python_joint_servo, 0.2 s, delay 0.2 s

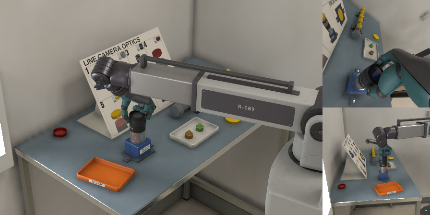R joints -8 90 174 -29 -115 127, 644 -10 147, 0 -1 -100, -59 -81 0, 53, tips 15 12 122, 24 80 123, 7 81 123, -8 29 64, -17 31 56. Torso joints 697. Camera -174 1270 1079, 43 -75 -51, -87 -50 1
arm.servo_j([-0.135, 1.571, 0.174, -0.502, -2.003, 2.225])
arm.gripper.move(0.053)
arm.move_thumb(0.015, 0.012, 0.122)
arm.move_index(0.024, 0.080, 0.123)
arm.move_middle(0.007, 0.081, 0.123)
arm.move_ring(-0.008, 0.029, 0.064)
arm.move_little(-0.017, 0.031, 0.056)
torso.move(0.697)

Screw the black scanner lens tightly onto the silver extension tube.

arm.servo_j([-0.136, 1.571, 0.174, -0.501, -2.003, 2.223])
arm.gripper.move(0.070)
arm.move_thumb(0.015, 0.005, 0.121)
arm.move_index(0.023, 0.090, 0.122)
arm.move_middle(0.007, 0.090, 0.123)
arm.move_ring(-0.009, 0.029, 0.070)
arm.move_little(-0.017, 0.031, 0.067)
